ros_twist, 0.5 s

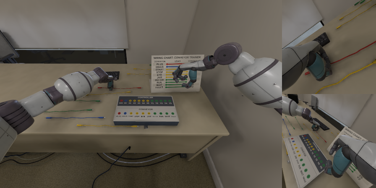R 698 -231 231, -14 21 -97, 83 56 0, 12, tips 24 35 133, 26 81 135, 8 54 93. L 921 263 0, -1 0 -100, -100 -9 1, 0, tips 24 -48 134, 28 -64 135, 9 -54 85. Base. Head 0 45. Camera 226 0 625, 71 0 -71, 0 -100 0

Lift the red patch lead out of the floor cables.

right_twist: {linear: {x: 0.000, y: 0.000, z: 0.000}, angular: {x: 0.00, y: 0.00, z: 0.00}}
right_gripper: {position: 0.013}
right_thumb: {thumb_x: 0.000, thumb_y: 0.000, thumb_z: 0.000}
right_index: {index_x: 0.000, index_y: 0.000, index_z: 0.000}
right_middle: {middle_x: 0.000, middle_y: 0.000, middle_z: 0.000}
left_twist: {linear: {x: 0.003, y: -0.025, z: 0.095}, angular: {x: 0.00, y: 0.00, z: -0.08}}
left_gripper: {position: 0.000}
left_thumb: {thumb_x: 0.000, thumb_y: 0.000, thumb_z: 0.000}
left_index: {index_x: 0.000, index_y: 0.000, index_z: 0.000}
left_middle: {middle_x: 0.000, middle_y: -0.001, middle_z: -0.009}
cmd_vel: {linear: {x: 0.000, y: 0.000}, angular: {z: 0.000}}
head: {pan: 0.00, tilt: 0.00}
